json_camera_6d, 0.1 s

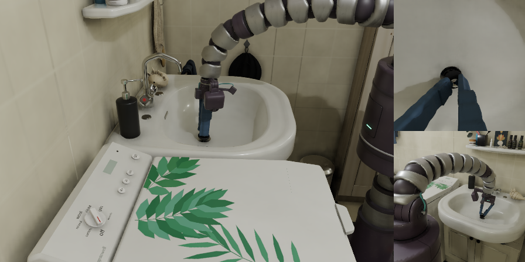R 27 5 1322, -9 94 34, 15 35 -93, 17. Camera 1395, -1 -88 -48
{"arm": {"position": [0.027, 0.005, 1.322], "rotation": [0.985, 0.030, 0.173, 0.152, 0.346, -0.926], "gripper": 0.017}}

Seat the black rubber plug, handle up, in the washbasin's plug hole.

{"arm": {"position": [0.028, 0.015, 1.329], "rotation": [0.984, 0.036, 0.174, 0.151, 0.349, -0.925], "gripper": 0.013}}
